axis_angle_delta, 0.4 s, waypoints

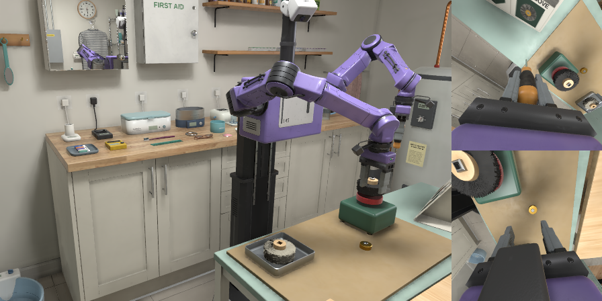R 534 -53 219, -1 1 -100, 100 -2 -1, 58. L 422 266 322, 0 0 -100, 48 -88 0, 30. Base. Camera 1137 -1088 657, -77 56 -29, 58 81 2

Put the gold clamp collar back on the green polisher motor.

right position: 2.1 -2.9 -16.1; rotation: -0.71 -0.66 -0.26 0.2
left position: 0.0 0.0 0.0; gripper: 2.1
base: 0.0 0.0 0.0
